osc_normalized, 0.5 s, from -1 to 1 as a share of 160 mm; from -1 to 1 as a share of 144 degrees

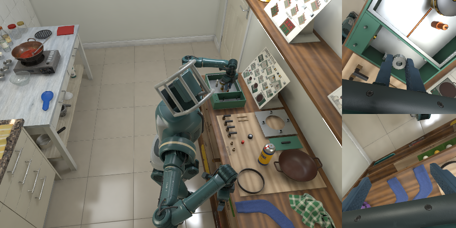R 271 -366 297, 0 0 -100, 0 100 0, 110. L 316 528 155, 0 -1 -100, 76 65 0, 24. Base. Camera 139 -852 1390, -12 65 -75, 99 16 -1

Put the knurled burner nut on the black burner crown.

[0.000, 0.000, 0.000, 0.000, 0.000, 0.000, -1.00, -0.126, 0.711, 0.072, 0.002, 0.000, 0.201, 0.74, 0.000, 0.000, 0.000]
